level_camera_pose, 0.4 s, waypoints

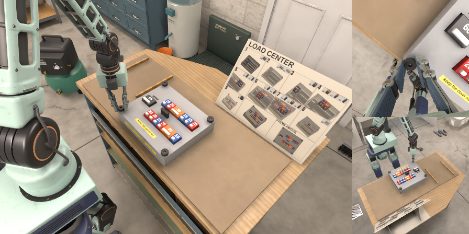R -224 678 653, 0 100 0, 99 0 11, 24. Base. Camera 774, -1 75 66, 100 1 0
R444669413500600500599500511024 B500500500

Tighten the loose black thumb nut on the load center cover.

R444669413500600499574500433013
